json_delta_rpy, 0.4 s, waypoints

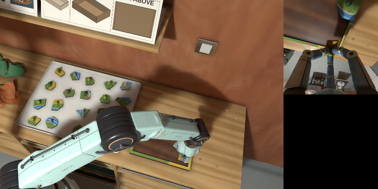R 332 -508 101, 0 1 -100, -25 -97 -1, 9, tips 0 -13 145, 10 7 146, -12 6 146. Base. Camera -83 -381 1200, 51 10 -85, 27 -96 4

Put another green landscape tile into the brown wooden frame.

{"arm": {"position": {"x": -1.8, "y": -24.7, "z": -10.2}, "rotation": {"roll": -0.3, "pitch": 0.1, "yaw": -15.1}, "grip": 0.06, "thumb": {"thumb_x": 0.0, "thumb_y": 18.6, "thumb_z": -11.4}, "index": {"index_x": -23.2, "index_y": -14.7, "index_z": -16.9}, "middle": {"middle_x": 25.9, "middle_y": -13.1, "middle_z": -19.0}}, "base": {"forward": -0.1, "left": 0.0, "turn_left": 0.0}}
